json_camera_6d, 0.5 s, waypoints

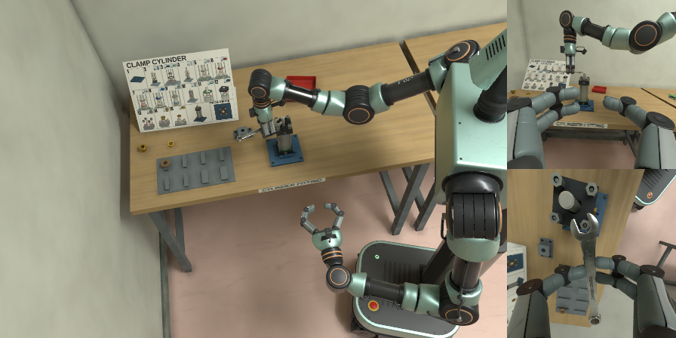R 39 -137 1590, 8 54 84, 40 75 -53, 9, tips 0 -14 129, 12 11 131, -12 11 130. L 201 110 1387, -17 -87 46, 98 -19 1, 29, tips 0 24 129, 12 -23 131, -12 -23 131. Base. Camera 2317, -9 -54 -84
{"right": {"position": [0.039, -0.137, 1.590], "rotation": [0.914, -0.374, 0.156, 0.397, 0.753, -0.525], "gripper": 0.009, "thumb": [0.000, -0.014, 0.129], "index": [0.012, 0.011, 0.131], "middle": [-0.012, 0.011, 0.130]}, "left": {"position": [0.201, 0.110, 1.387], "rotation": [-0.073, -0.451, -0.890, 0.982, -0.186, 0.014], "gripper": 0.029, "thumb": [0.000, 0.024, 0.129], "index": [0.012, -0.023, 0.131], "middle": [-0.012, -0.023, 0.131]}, "base": [0.000, 0.000, 0.000]}

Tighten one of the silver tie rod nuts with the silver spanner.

{"right": {"position": [0.046, -0.120, 1.606], "rotation": [0.857, -0.466, 0.221, 0.510, 0.699, -0.502], "gripper": 0.000, "thumb": [0.000, -0.005, 0.123], "index": [0.012, 0.002, 0.126], "middle": [-0.012, 0.004, 0.126]}, "left": {"position": [0.201, 0.110, 1.387], "rotation": [-0.072, -0.451, -0.889, 0.983, -0.186, 0.015], "gripper": 0.029, "thumb": [0.000, 0.024, 0.129], "index": [0.012, -0.022, 0.131], "middle": [-0.012, -0.023, 0.130]}, "base": [0.000, 0.000, 0.000]}
